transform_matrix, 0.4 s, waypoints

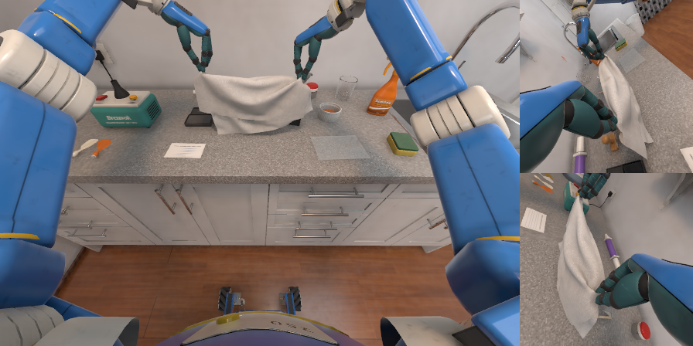R 701 -131 1126, 0 1 -100, 68 74 1, 0, tips 15 42 125, 22 53 126, 5 52 126. L 698 167 1150, 0 1 -100, -26 97 1, 0, tips 14 -42 124, 22 -48 125, 6 -47 125. Base. Head 0 49. Camera 135 -2 1325, 66 0 -76, 0 -100 0
right matrix: -0.737 0.676 0.002 0.701 0.676 0.737 0.008 -0.131 0.004 0.008 -1.000 1.126; gripper: 0.000; thumb: 0.015 0.042 0.125; index: 0.022 0.053 0.126; middle: 0.005 0.052 0.126
left matrix: -0.966 -0.257 0.002 0.698 -0.257 0.966 0.006 0.167 -0.003 0.006 -1.000 1.150; gripper: 0.000; thumb: 0.014 -0.042 0.124; index: 0.022 -0.048 0.125; middle: 0.006 -0.047 0.125
base: 0.000 0.000 0.000
head: -0.001 0.850

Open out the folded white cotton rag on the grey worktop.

right matrix: -0.737 0.676 0.004 0.619 0.676 0.737 0.009 -0.125 0.003 0.009 -1.000 1.017; thumb: 0.019 0.073 0.111; index: 0.019 0.032 0.116; middle: 0.005 0.042 0.120
left matrix: -0.966 -0.258 0.003 0.590 -0.258 0.966 -0.001 0.172 -0.003 -0.001 -1.000 1.032; thumb: 0.018 -0.069 0.111; index: 0.019 -0.029 0.115; middle: 0.005 -0.037 0.120
